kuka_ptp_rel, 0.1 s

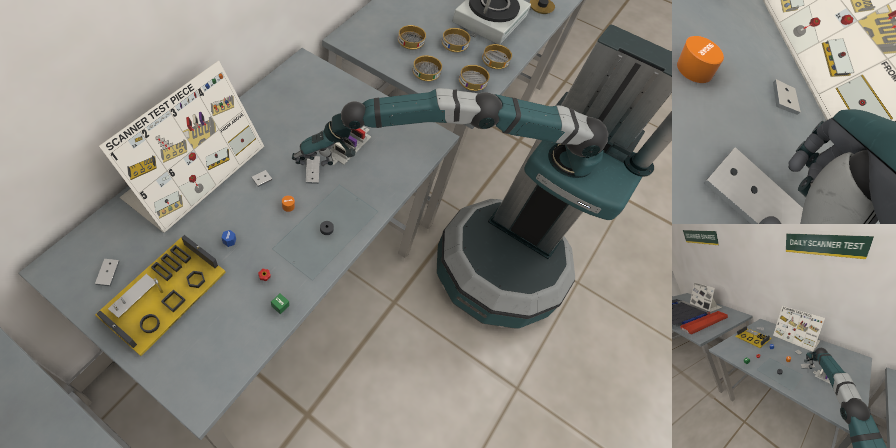R joints 52 68 33 42 0, 564 -617 25, 0 0 -100, 62 -79 0, 30, tips 16 16 107, 16 79 108, 6 44 74. Torso joints 492. Base. Camera 1357 20 1301, -44 -30 -85, -62 79 5

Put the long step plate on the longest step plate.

PTP_REL {A1 -0.02, A2 0.25, A3 -0.20, A4 -0.05, A5 0.02}
GRIP(30.3)
